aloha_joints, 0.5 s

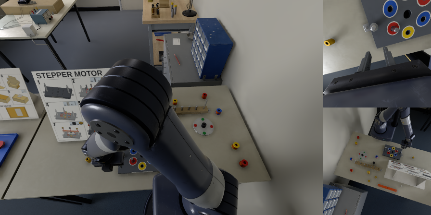R joints -66 38 106 -1 37 67, 209 342 89, 0 -1 -100, 0 -100 1, 36. Torso joints 590. Base. Head -3 53. Camera 14 150 758, 60 -4 -80, -6 -100 0
[-1.160, 0.661, 1.847, -0.009, 0.644, 1.165, 0.32, 0.590, 0.000, 0.000, 0.000, -0.061, 0.924]

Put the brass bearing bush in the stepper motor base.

[-1.181, 0.868, 1.426, -0.001, 0.855, 1.179, 0.32, 0.590, 0.000, 0.000, 0.000, -0.059, 0.924]
